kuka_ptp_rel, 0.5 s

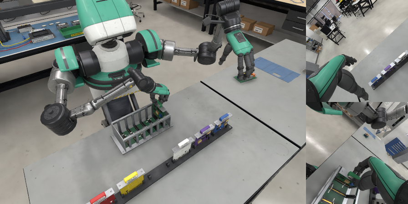R joints 90 19 -75 114 91 -67 -5, 310 132 152, -1 1 -100, -16 99 1, 9, tips 15 34 124, 24 58 126, 6 58 125, -10 43 56, -22 42 51. L joints 84 58 -20 100 67 -115 22, 479 360 366, 0 0 -100, -100 0 0, 96, tips 15 12 123, 21 -106 124, 4 -106 125, -13 -107 122, -28 -104 102. Torso joints 222. Camera 911 -172 773, -67 31 -68, 43 90 -2

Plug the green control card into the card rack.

R: PTP_REL {A1 -0.52, A2 0.24, A3 -0.88, A4 0.63, A5 -1.46, A6 0.46, A7 0.21}
R: GRIP(0.0)
L: PTP_REL {A1 0.06, A2 -0.02, A3 -0.01, A4 0.02, A5 0.00, A6 -0.04, A7 0.03}
